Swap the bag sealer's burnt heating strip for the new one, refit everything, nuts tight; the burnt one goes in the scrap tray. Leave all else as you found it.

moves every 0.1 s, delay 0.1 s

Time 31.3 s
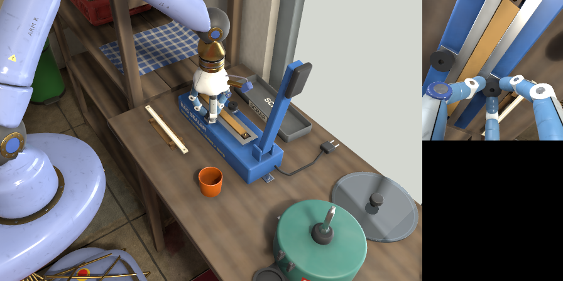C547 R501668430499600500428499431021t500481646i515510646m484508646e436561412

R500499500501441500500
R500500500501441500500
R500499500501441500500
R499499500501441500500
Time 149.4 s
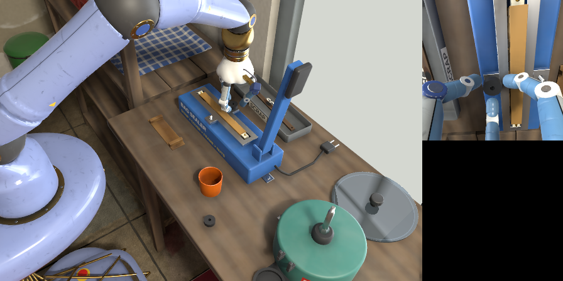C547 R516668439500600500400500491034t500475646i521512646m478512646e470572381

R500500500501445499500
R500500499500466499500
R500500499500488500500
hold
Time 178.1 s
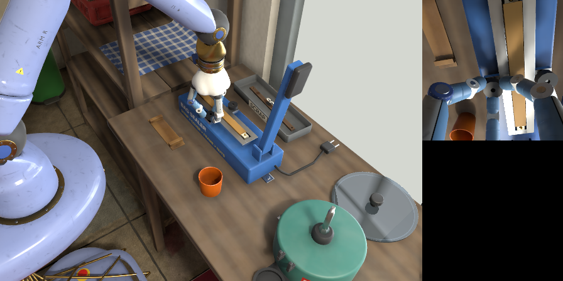C547 R501669429500600500598500480021t500482646i516509646m485509645e445557399

R500499500499558499500
R500499500499558500500
R500499500500559500500
R500499499499559500500i485493492
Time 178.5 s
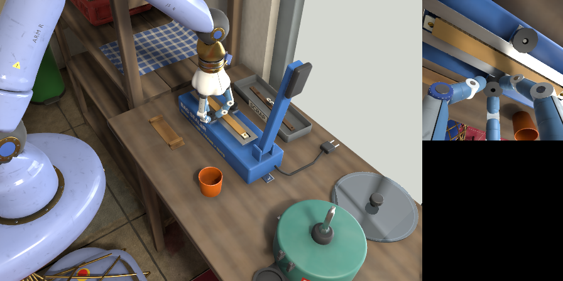C547 R501669430500600500546500411021t500481646i516509646m485509645e441559405

R500499499499559500500
R500499499499559500500
R500499499499558500500
R500499499499558500500
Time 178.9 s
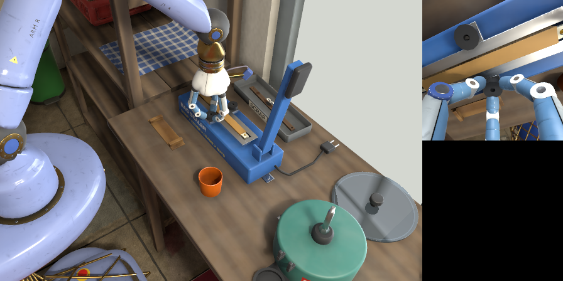C547 R501669430500600500458500409021t500481646i516509646m485509645e437561411

R500499499499555500500
R500498499499534500500
R500498499499512500500
hold
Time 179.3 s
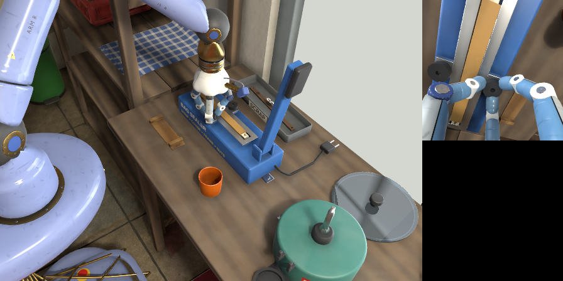C547 R501669430500600500408500460021t500481646i516509645m484509646e433564416

hold
R500498499500499500500t500509496i490494495m510494495
R500497499t500503499i497498499m504498499
R500496499t500499500i501500500m499500500
R500497499500495500500t500499500i501501500m499501500
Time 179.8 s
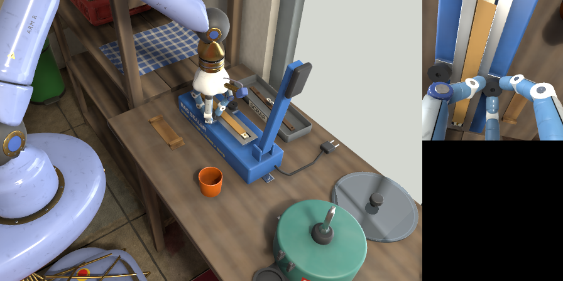C547 R501668430500600500408500462022t500481647i516510646m484509646e433564417

R500498499500475500500t500498499i502501499m499501499
R499499500501453500500t500498499m499501499
R499499500501443500500t500497500i503501500m498502499
R500499500501441500500
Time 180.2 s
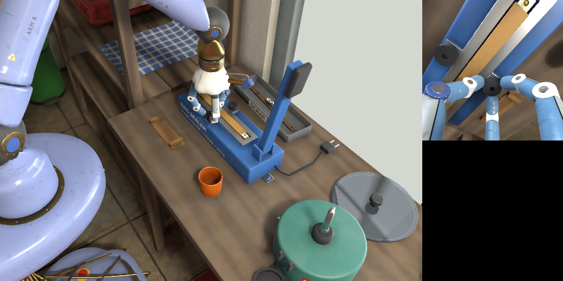C547 R501668430500600500436500423027t500478646i518511645m482510646e435562413

R500500500501441500500i502501501
R500500500501441500500t500499500i502501501m498501501
R500500500501442500500t500499500i502501501
R500499500501442499500t500499500m499501501
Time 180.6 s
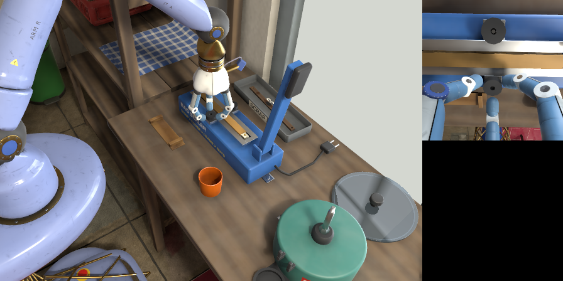C547 R501668430500600500521500402031t500476646i520511646m479512646e439559407

R499499500501441500500i501501500
R500500500501441500500
R501500500501441500500
R500500500500442500500
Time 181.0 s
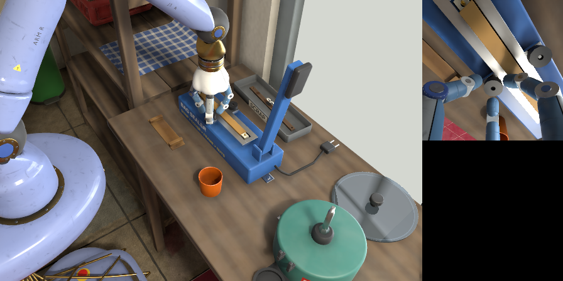C547 R501668430500600500589500455033t500475646i521512646m479512647e443557401

R499500500501442500500
R500500500501441500500
R500499499501441500500
R500499500501441500500
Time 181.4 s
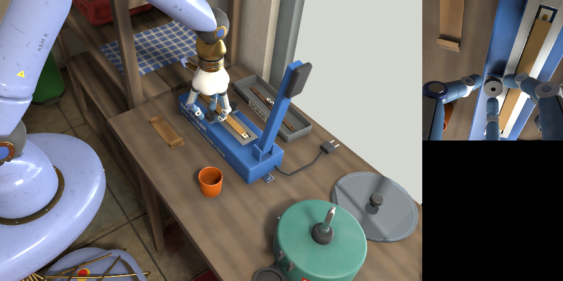C547 R501668429500600500591500542034t500475646i521513646m479512647e446557395

R500500500501441499500
R500500500501442499500
R500500500500442500500
R500500500500442500500
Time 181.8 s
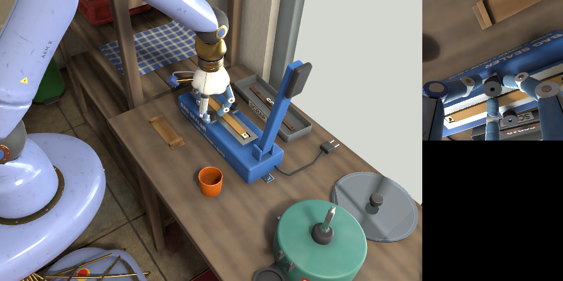C547 R501668429500600500524500597034t500475646i521513646m479512647e450556389

R500500500501441500500
R500500499501441500500
R500500500501442499500
R500500500501442499500
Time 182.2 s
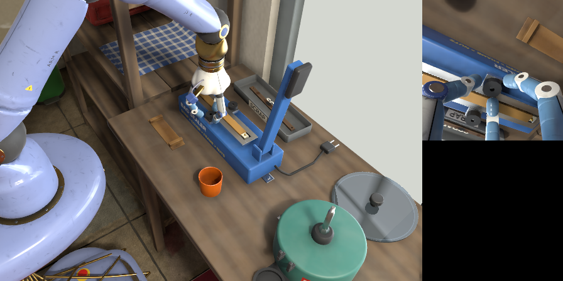C547 R501668429500600500439500579034t500475646i521513646m479512647e454558383

R500500500501441499500
R500500500501441499500
R500499500501442499500
R500499499501442499500
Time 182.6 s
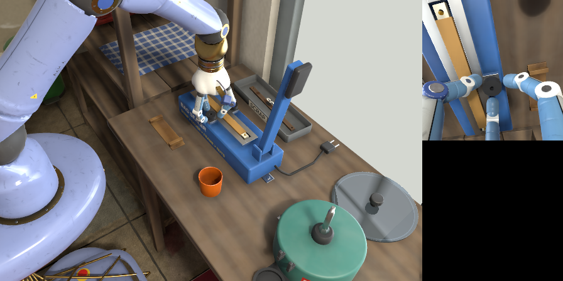C547 R501669429500600500400500502034t500475646i521513646m479512647e459559377

R500500500501441499500
R500500500500446499500
R500500500500467500500e509507489
R500500500500488500500
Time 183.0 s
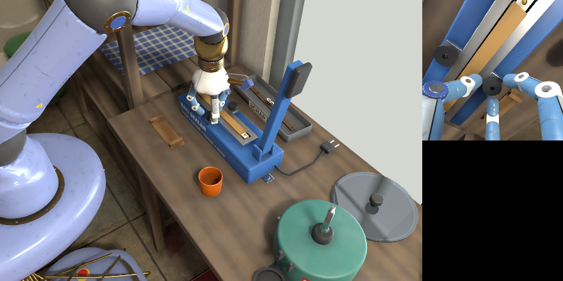C547 R501669429500600500430500428034t500475646i521513646m479512647e463563371

hold
hold
R500501500t500502500i498499500m502499500
R500503500t500508500i493496500m507496500
